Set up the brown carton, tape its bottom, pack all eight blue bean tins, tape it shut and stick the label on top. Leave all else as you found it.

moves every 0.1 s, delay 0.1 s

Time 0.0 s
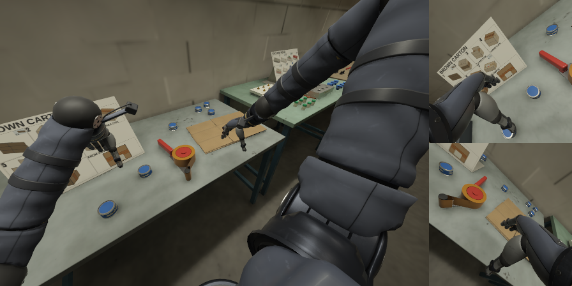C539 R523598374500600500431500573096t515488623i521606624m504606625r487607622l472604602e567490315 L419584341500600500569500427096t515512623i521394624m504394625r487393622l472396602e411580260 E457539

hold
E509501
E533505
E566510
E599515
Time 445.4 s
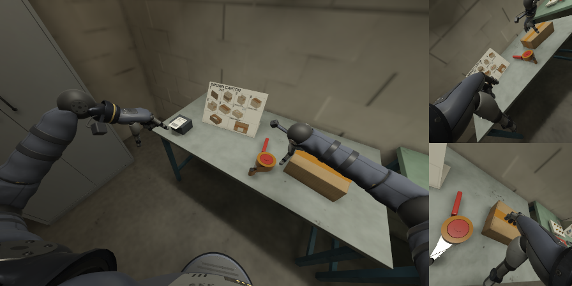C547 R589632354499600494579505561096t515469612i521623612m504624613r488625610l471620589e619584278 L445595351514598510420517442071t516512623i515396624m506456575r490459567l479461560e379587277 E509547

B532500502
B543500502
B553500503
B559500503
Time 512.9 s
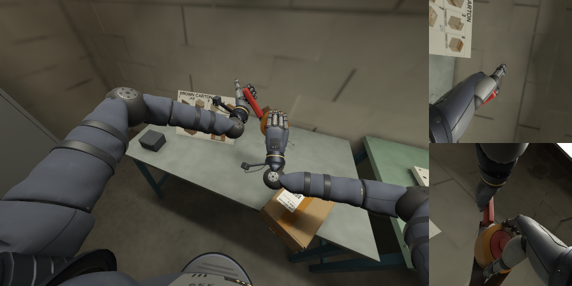C547 R562597367533521592484405528096t517484622i521604625m504601626r488598622l472597606e617582280 L543564392568443547522455414000t566405579i522445588m505449584r488451580l471447580e449551329 E509547

Lm500502496r500501497l500501499
Rt486535502m503484500r501494501 Li500502496r500501497
Li500502496
Li500502496m500501495r500501497l500501499
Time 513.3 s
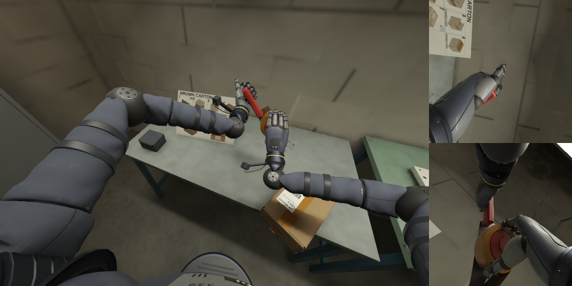C547 R561597367533521592484405528096t517484622i521604625m505601626r488598622l472597606e617582280 L543564392568443547522455414000t566405579i522447587m505450583r488452580l471447580e449551329 E509547

Lm500501496
L500499500499500503500
Lr500501498
Lm500501497
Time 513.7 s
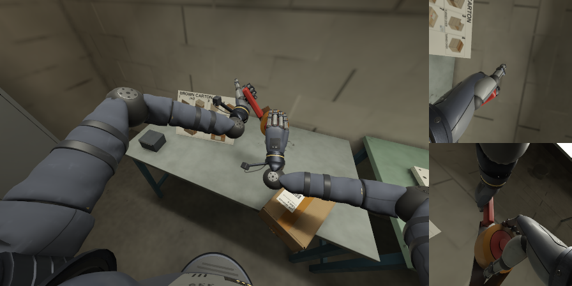C547 R562597367533521592484405528096t517484622i521604625m505601626r488598623l472597606e617582280 L543564392567443547522455414000t566405579i522448586m505450583r488452580l471448580e450551329 E509547

Ri500471505r501495500 Li500501497
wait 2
L499497500500501503500
Rt486536501i500473504r501494501 L499495499501501503500
L498494498501502503500
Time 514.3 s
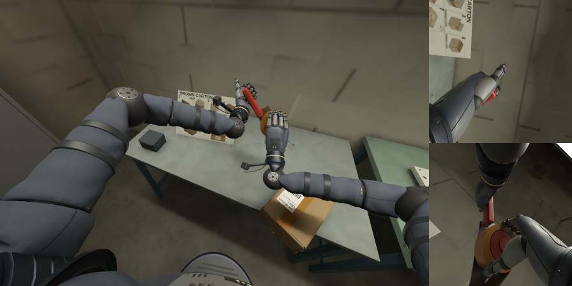C547 R562597367533521592484405528096t517484622i521603625m505601626r489599622l472597606e617582280 L543563392568443547522455413000t566405579i522448587m505451583r488453580l471448580e449551329 E509547

L498494498501502503500
L498494498501502503500
L498494498501502503500i500501498
L499495499501501503500
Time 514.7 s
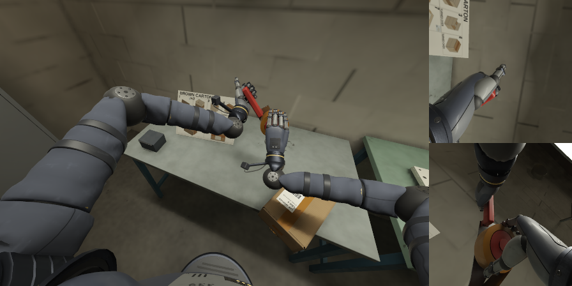C547 R561597367533520592484405527096t517484622i522605625m505601626r489599622l472597606e617582280 L543562391569442544521458412000t565405579i522448586m505451582r488453579l471448580e448550329 E509547

hold
Lt498499500i500501499m500500499r500500499
Li500501498m500500499l500501498
Li500501497m500500498r500500498
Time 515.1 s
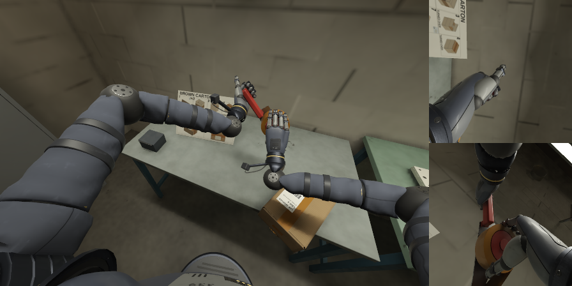C547 R562597367533519592483405526096t513485621i522605625m505602626r489600622l472597606e617582280 L543561391571443543521459411000t564405580i522449584m505451580r488453578l471448579e447549329 E509547

Li500501497m500500497r500500498l500501498
Rt490534502r500494501 Li500501496m500500497r500501497l500501498
Lt501500500i500501496m500500497l500501498
Lm500501496r500501497
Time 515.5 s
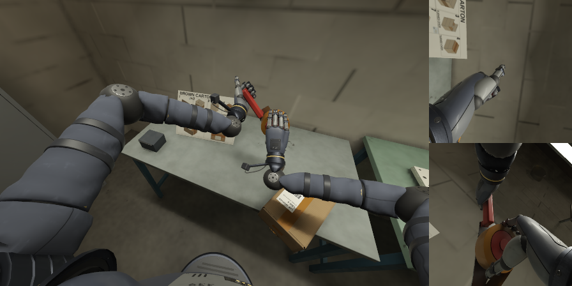C547 R562597367533519593483405525096t513484621i522605625m505602626r489600622l472597606e617582280 L543561391571444543521459411000t563404580i522450580m505451577r488453575l470449577e447549329 E509547

Rt492534502i499471504m501483500 Li500501497r500501497
Li500501497m500501496r500501497l500501499
Li500501497r500501497
L500499499500500500500i500501497m500501496
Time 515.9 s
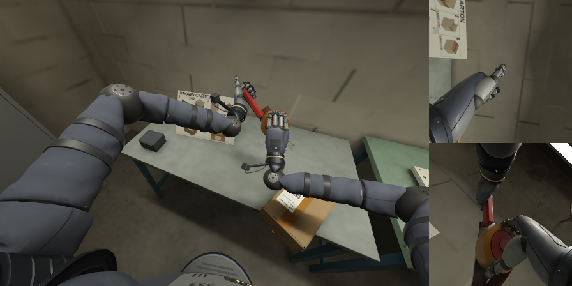C547 R562597367533519593482405525096t513484621i522604625m505602626r488600622l472597606e617582280 L543561391571444543521459411000t564404580i522451576m505452574r488455573l470449576e447549329 E509547

Rt493534502r500494501 Li500501497r500501497l501501499
Li500501497m500500496
Rt494533503 L500499499i500501497m500500496r500501497l501501499
Li500501497l500501499
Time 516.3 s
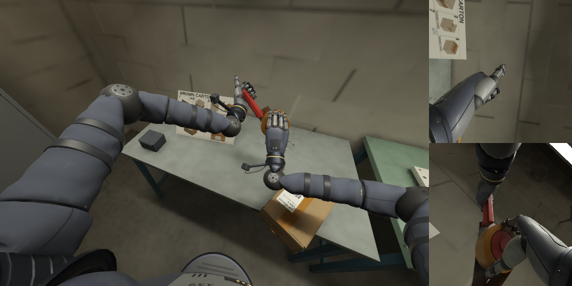C547 R562597367533519593482405525096t513484621i522604625m505602626r488600622l472597606e617582280 L542561391571444542522460411000t564404580i522452574m505453573r488456571l470450575e447549329 E509547

Rt495533503 Li500500498m500500499r500499499l500501498
Li500497502m500498503r500497502l500501495
Lm500494508r500495505l500503495
Rt496533503r499494501 Li500497503m500495507l500502493
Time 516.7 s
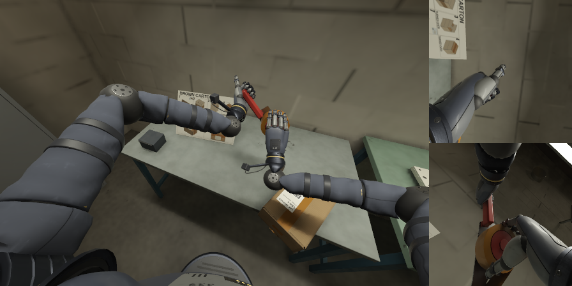C547 R562597367533519593482405526096t513484621i522604625m505601626r488600622l472597606e617582280 L542561391571444542522460411000t564404580i522452573m505453573r488455571l471451573e447549329 E509547

L502499499i501496503m500495506r500496503
L503500498i501496503m500498502r500498501l500501493
Rt497533503m501483500 L504501498498501500500l500501493
L504502498i500499501r500501500l500500492
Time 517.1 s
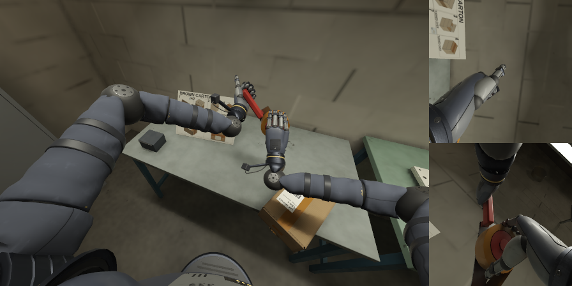C547 R562597367533519592482405526096t514484621i522604625m505601626r488599623l472597606e617582280 L543561391571443542522461411000t565404580i523447577m505447581r488450576l471453570e448549329 E509547

Li500501500
Lt499500500i500501499l500500492
Li500503495m500503494r500503494l500499496
Li499500500m500500499r499500500l500500499
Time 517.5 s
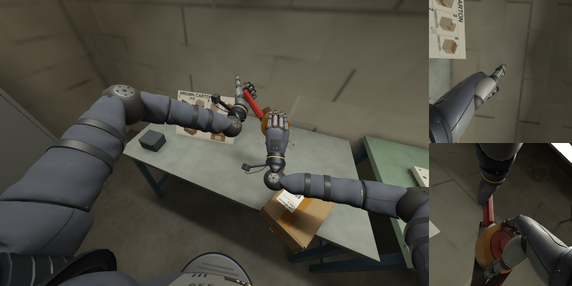C547 R562598367533519592482405526096t515484621i522604625m505601626r487599623l472597606e617582280 L543562391571444542522461411000t565405580i523447578m505447581r488451576l471454569e448549329 E509547

Li500500499m500500499r500500499
Li500500499m500500499r500500499l500500499
Lr500500498
Li500501497m500501497r500500498
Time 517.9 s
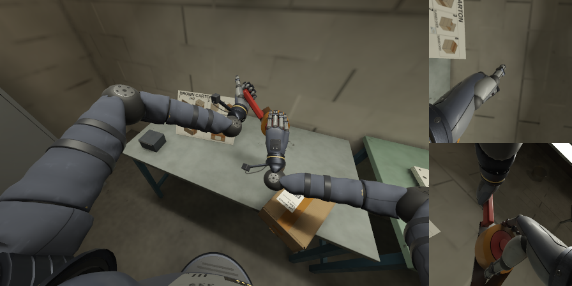C547 R562598367533519592482405526096t515484621i522604625m505601626r487599623l472597606e617582280 L543562391571444542522461410000t564405580i523448576m505448578r488452574l471453571e448549329 E509547

Lm500501497r500500498
Li500501497m500501496r500501497
Li500501497
Li500501497m500501496r500501497
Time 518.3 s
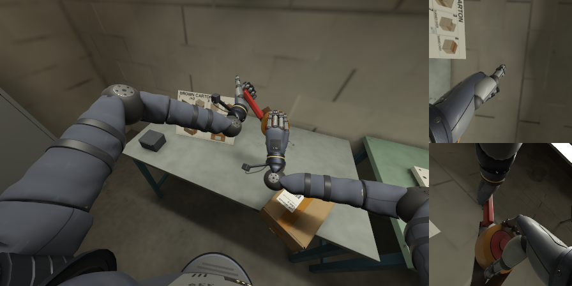C547 R562598367533519592482405526096t515484621i522604625m505601626r487599623l472597606e617582280 L543562391572444542522461410000t564405580i523449574m505449575r488452572l471453571e448549329 E509547

Li500501497
Rt497528504i499476505m501486500r501496500 Li500501497r500501497
Rt498512503i500490503m500494500r500498500 Li500501497m500501496
Rt500499500i500501500m500501500r500501500 Li500501497
Rt500499499i500503499m500502500r500502500l500502499 Li500501497r500501497
Rt500498498i500504498m501504499r500503500l500503499 Li500501497
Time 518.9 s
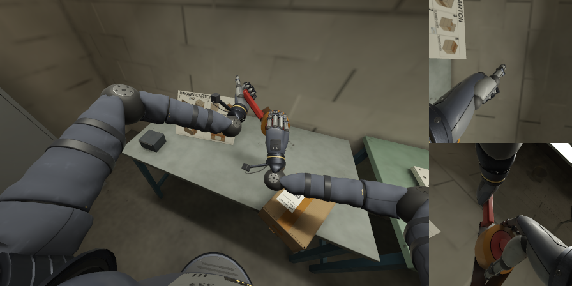C547 R562598367533519592481405526096t515482621i521603625m504601626r488599622l472597606e617582280 L543562391572444542522461411000t564405580i522450572m505450573r488454571l471453571e448549329 E509547

Rt501499499i500505498m500505499r500505500l500504498 Lm500500496
Rt501496497i500510495m500510496r500512496l500508495 Li500501497r500500497
Rt502498498i500512494m500509496r500512495l500513492
Rt501500498 Li500501497
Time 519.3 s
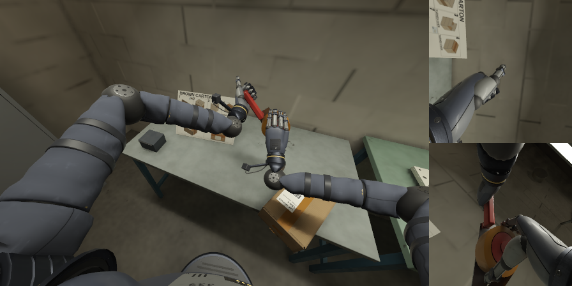C547 R562597367533519592481405526096t514477618i521607624m505607625r488606622l472601604e617582280 L544562391572445542521460411000t564405580i522451572m505451572r488454570l471453570e448549329 E509547

Rt499502499m500503498 Lm500500496
Rt497503500 Li500501497
Rt501502500
Rt499502500 Li500501497
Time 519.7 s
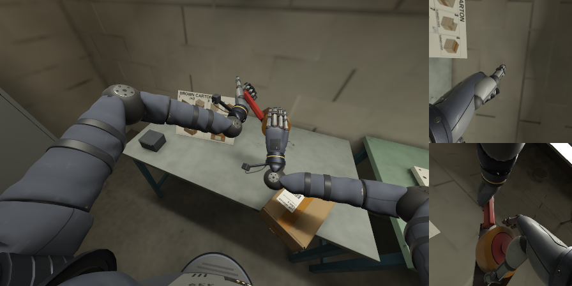C547 R561597367533519592481405526096t514478616i521613621m505614621r487614618l472611597e617582280 L544562391572444542521460411000t564405580i522452571m505451572r488454570l471453570e448549329 E509547

Rt504500500
hold
Rt503500500 Li500500497
hold
Rt497501500
Rt501500500
Rt502499501i500504497m499503498r500503498l500503498
Rt502489497i500506494m499510492r500508494l499509491
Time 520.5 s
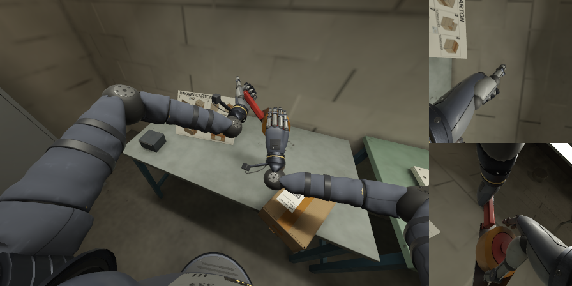C547 R562597367533519592481405526096t516479616i521613621m505614621r487614618l472611597e617582280 L544562391572444542521460411000t564405580i522452571m505451572r488454570l471453570e448549329 E509547

Rt498489495i500511491r500508494
Rt497494496i500508493r500508494l499506494
Rt496499498i500506495r500504497l500502499
Rt499501500l500501500
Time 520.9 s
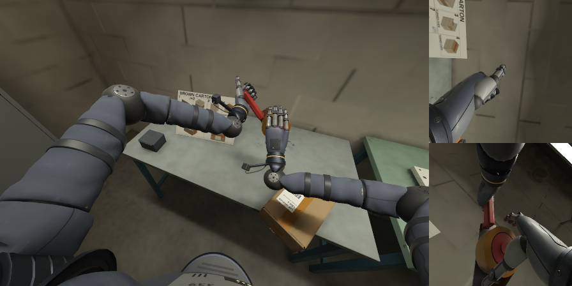C547 R562597367533519592481405526096t516468612i521622614m504624613r487623611l471620589e617582280 L544562391572444542521460411000t564405580i522452571m505451572r488454570l471453570e448549329 E509547

hold
hold
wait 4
R502502499499499501500
R505505499499498502500 Lm500500496
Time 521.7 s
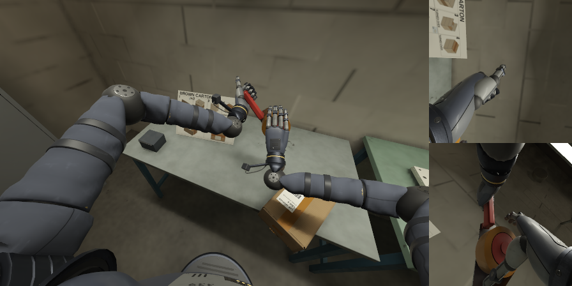C547 R562597367533519592481405526096t516470612i521624612m504624613r487625610l471620589e617582280 L544562391572444542521460411000t564405580i522452571m505451572r488454570l471453570e448549329 E509547

R507506499499498502500
R506505499499498501500
R503503499500498501500
hold
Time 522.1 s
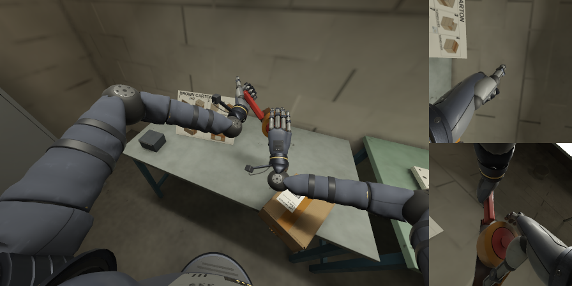C547 R564600367529521593482405527096t516470612i521624612m504624613r487625610l471620589e619582277 L544562391572444542521460411000t564405580i522452571m505451572r488454570l471453570e448549329 E509547

hold
Rt500504503i500496503m500497503r500496503l501497503
Rt500510507i500489509m500489509r500488509l501490509
Rt500512507i500489508m500489508l501490509
